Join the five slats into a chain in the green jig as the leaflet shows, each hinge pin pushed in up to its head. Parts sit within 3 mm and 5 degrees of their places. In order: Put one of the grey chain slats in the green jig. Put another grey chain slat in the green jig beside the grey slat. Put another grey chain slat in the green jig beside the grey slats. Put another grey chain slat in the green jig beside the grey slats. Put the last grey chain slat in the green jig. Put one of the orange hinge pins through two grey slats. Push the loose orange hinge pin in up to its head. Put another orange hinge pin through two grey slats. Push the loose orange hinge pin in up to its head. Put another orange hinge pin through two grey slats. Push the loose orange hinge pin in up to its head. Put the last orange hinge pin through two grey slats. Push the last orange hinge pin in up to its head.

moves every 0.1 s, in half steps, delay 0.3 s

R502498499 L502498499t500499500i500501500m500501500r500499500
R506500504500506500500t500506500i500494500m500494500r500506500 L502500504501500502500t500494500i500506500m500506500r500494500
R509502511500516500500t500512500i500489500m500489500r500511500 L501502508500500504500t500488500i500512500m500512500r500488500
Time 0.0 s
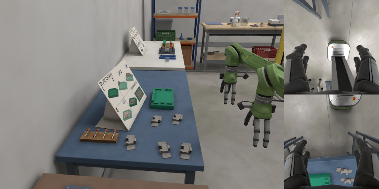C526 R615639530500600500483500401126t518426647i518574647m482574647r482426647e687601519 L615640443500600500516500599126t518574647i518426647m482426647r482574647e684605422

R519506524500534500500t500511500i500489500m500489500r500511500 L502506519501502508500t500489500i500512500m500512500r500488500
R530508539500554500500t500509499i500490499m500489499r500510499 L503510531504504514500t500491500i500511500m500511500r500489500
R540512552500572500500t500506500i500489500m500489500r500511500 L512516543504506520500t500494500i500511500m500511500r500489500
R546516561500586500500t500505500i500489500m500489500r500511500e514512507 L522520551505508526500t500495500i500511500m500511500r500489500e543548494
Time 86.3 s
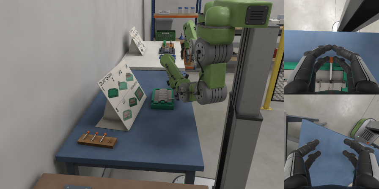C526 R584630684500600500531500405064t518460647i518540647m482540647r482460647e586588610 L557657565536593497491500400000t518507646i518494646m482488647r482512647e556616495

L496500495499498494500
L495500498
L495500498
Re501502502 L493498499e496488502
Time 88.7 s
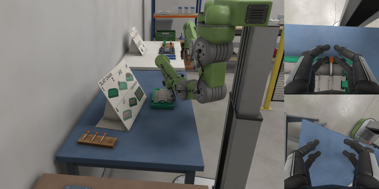C526 R584630684500600500531500405064t518460647i518540647m482540647r482460647e586588610 L551658565538592497491500400011t518514646i518487646m482486647r482514647e554614496

L505498498
L518500496500502500500
L526502495
L519502494
hold
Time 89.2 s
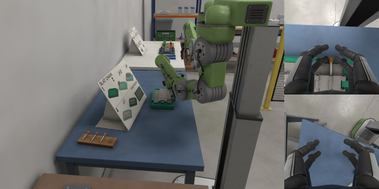C526 R584630684500600500531500405064t518460647i518540647m482540647r482460647e586588610 L551658565538592497491500400016t518516647i518484647m482484647r482516647e554614496

L501500497
hold
Lt500495500i500504500m500504500r500496500
L499498498t500494500i500506500m500505500r500495500
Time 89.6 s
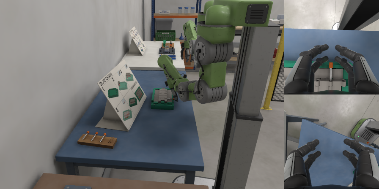C526 R584630684500600500531500405064t518460647i518540647m482540647r482460647e586588610 L555658564538592496490500400016t518516647i518484647m482484647r482517647e555615495

L499498498t500494500m500505500r500495500
L497498499t500494500i500506500m500506500r500494500
L495498498t500494500i500506500m500506500r500494500
L495498498t500495500i500506500m500506500r500494500
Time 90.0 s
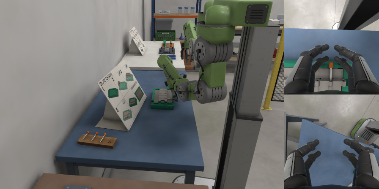C526 R584630684500600500531500405064t518460647i518540647m482540647r482460647e586588610 L554658565538592496491500400010t518512647i518487647m482486647r482514647e555615495

L493498499t500499499i500502499m500502499r500498499
L491498500t500495498i500507497m500506498r500494498
L493496499i500508496m500506497r500494497
L495492498t500494498i500507497
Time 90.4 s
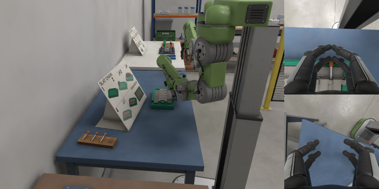C526 R584630684500600500531500405064t518460647i518540647m482540647r482460647e586588610 L553658565538592496491500400000t518506647i518492647m482492647r482508647e555615495

L493490499
L490492498
L487496499t500496498m500505498r500495498
L482500499
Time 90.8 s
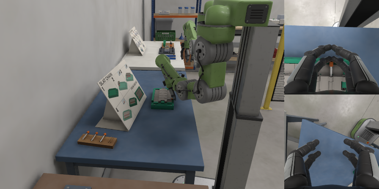C526 R584630684500600500531500405064t518460647i518540647m482540647r482460647e586588610 L551657565539592496491500400000t518505647i518493647m482494646r482506646e554614496

L478500499i500506497
L478498501
L480498500i500506498
L486500497t500497498m500504498r500496498
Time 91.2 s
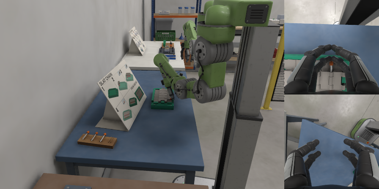C526 R584630684500600500531500405064t518460647i518540647m482540647r482460647e586588610 L548656565539592496491500400000t518505647i518493647m482494646r482506646e552612497

L493498499i500506498
L502498499
L505498498500500500500
Li500505497
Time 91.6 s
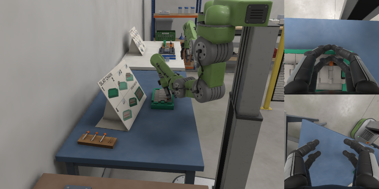C526 R584630684500600500531500405064t518460647i518540647m482540647r482460647e586588610 L544657565539592496491500400000t518505647i518493647m482494646r482506646e550611498

hold
Li500504498
Lt500497498
hold
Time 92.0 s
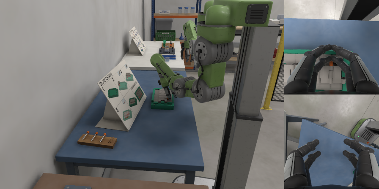C526 R584630684500600500531500405064t518460647i518540647m482540647r482460647e586588610 L544656566539592496491500400000t518506646i518494647m482494646r482506646e550611498

hold
L501482497t500498499i500503498m500503498r500497498
L494466492501498502500t500504500i500497500m500497500r500503500
L478464464500484509500t500512500i500489500m500489500r500511500
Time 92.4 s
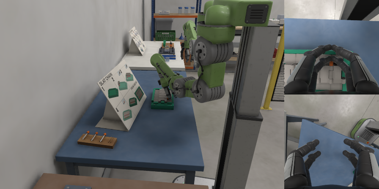C526 R584630684500600500531500405064t518460647i518540647m482540647r482460647e586588610 L544656566539592496491500400000t518506646i518493646m482494646r482506646e551611498

L460470432501472517500t500515501i500485501m500486501r500514501
L445480408501464522500i500488501r500511501
L437492396499458522500t500505500i500494500
L434498394496458521500m500498500
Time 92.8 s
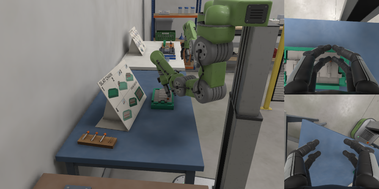C526 R584630684500600500531500405064t518460647i518540647m482540647r482460647e586588610 L542651563536593498495500400004t518510646i518490646m482491646r482509646e551609495

L434498394495460518500t500499500
L433496392494460516500i500501500
L435496391493462514500
L435496391492462512500m500501500
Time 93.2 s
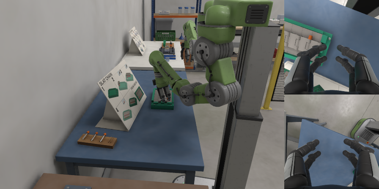C526 R584630684499600500531500405064t518460647i518540647m482540647r482460647e586588610 L530648545522597507521502402026t518521647i518479647m482480647r482520647e556612477

L437498390491462510500t500499500i500501500r500499500
L438496387490460511500
L439496389488458512500
L437496390484454513500
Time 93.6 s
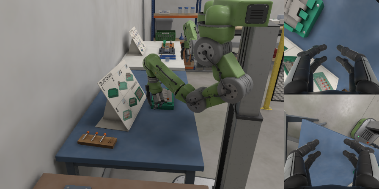C526 R584630684499600500531500405064t518460647i518540647m482540647r482460647e587588610 L515647522509599509548503412025t518520647i518480647m482480647r482520647e562613466

L435498391481452512500
L428498396482448508500
L419500404485446505500
L402502429497450499500
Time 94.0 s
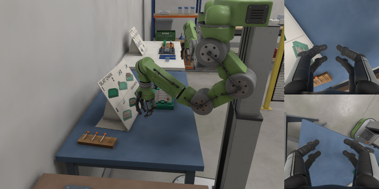C526 R584630684499600500531500405064t518460647i518540647m482540647r482460647e587588610 L499646496498600502575503434023t518519647i518480646m482481647r482519647e564613463

L387506456514458492500
L380510485535472489500
L380512511552486490500
L395520524555496491500
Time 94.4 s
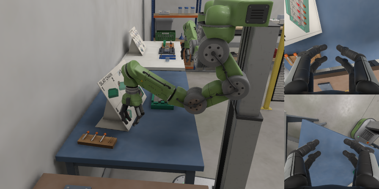C526 R584630684499600500531500405064t518460647i518540647m482540647r482460647e587588610 L485646478497600492593500463023t518519647i518481646m482481647r482519647e553612465

L419526524548500494500
L454530516530500500500
L485530506
L500520500503498503500
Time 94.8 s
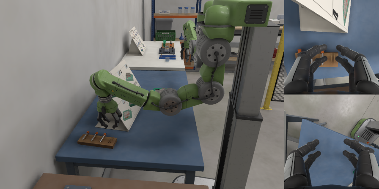C526 R583630684500600500531500405064t518460647i518540647m482540647r482460647e587588610 L457650479508596525598497479023t518519647i518481646m482481647r482519647e525613462

hold
hold
hold
hold
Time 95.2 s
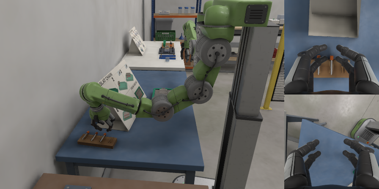C526 R584630684500600500531500405064t518460647i518540647m482540647r482460647e587588610 L451656482509592538598499479023t518519647i518481646m482481647r482519647e520618460

L501500497
L503506497
L505518496
L503526497
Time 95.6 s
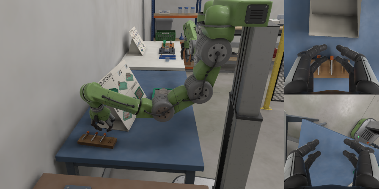C526 R584630684500600500531500405064t518460647i518540647m482540647r482460647e587588610 L451656482508592538598500480023t518519647i518481646m482481647r482519647e520619460

L501528497e502520499
L501522497
hold
L501500497
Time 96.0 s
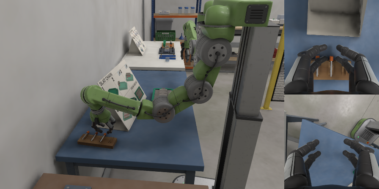C526 R584630684500600500531500405064t518460647i518540647m482540647r482460647e587588610 L451659481508592538598500480023t518519647i518481646m482481647r482519647e520620460

hold
hold
hold
hold
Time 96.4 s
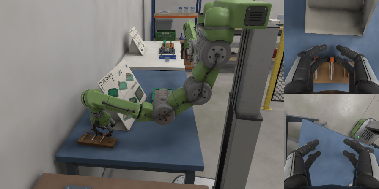C526 R584630684500600500531500405064t518460647i518540647m482540647r482460647e587589610 L451663481508592538598500480023t518519647i518481646m482481647r482519647e521622460

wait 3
Lt500498499i500502499m500503499r500497499
L502498499t500495499i500508498m500508498r500492498
Lt500499500i500502500m500502500r500498500
L501498497t500496499i500505498m500505498r500495498
Lt500502501i500497501m500497501r500503501
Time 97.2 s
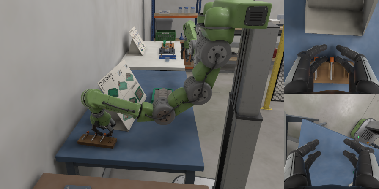C526 R584630684500600500531500405064t518460647i518540647m482540647r482460647e587589610 L451663481508592538598500480022t518519646i518481646m482481646r482519647e521623460

Lr500503501
hold
hold
hold
